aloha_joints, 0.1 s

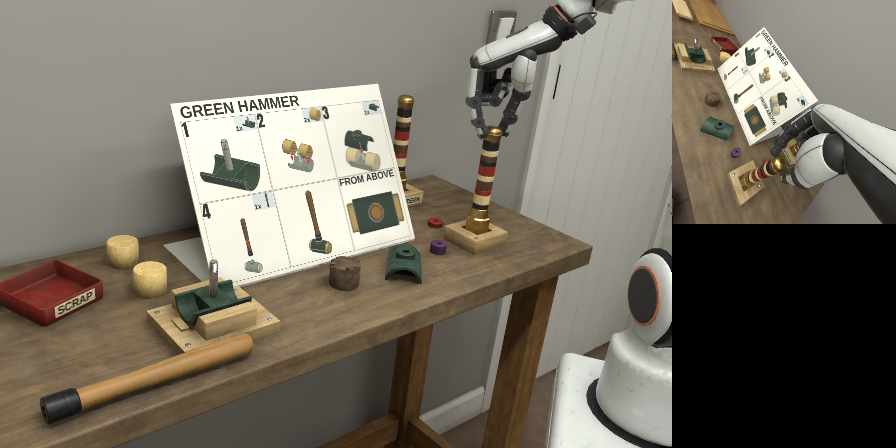R joints 66 -2 101 13 82 -101, 371 -379 227, 0 0 -100, 100 3 0, 2, tips 2 48 177, 40 79 178, 9 63 99, -14 58 89, -30 57 80. Torso joints 430. Base. Camera 242 878 561, 28 -87 -41, -94 -34 7
[1.155, -0.027, 1.757, 0.226, 1.435, -1.769, 0.01, 0.002, 0.048, 0.177, 0.040, 0.079, 0.178, 0.009, 0.063, 0.099, -0.014, 0.058, 0.089, -0.030, 0.057, 0.080, 0.430, 0.000, 0.000, 0.000]

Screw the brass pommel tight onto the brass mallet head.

[1.155, -0.027, 1.757, 0.227, 1.435, -1.769, 0.00, 0.013, 0.052, 0.176, 0.033, 0.075, 0.175, 0.009, 0.063, 0.099, -0.014, 0.058, 0.089, -0.030, 0.058, 0.079, 0.430, 0.000, 0.000, 0.001]
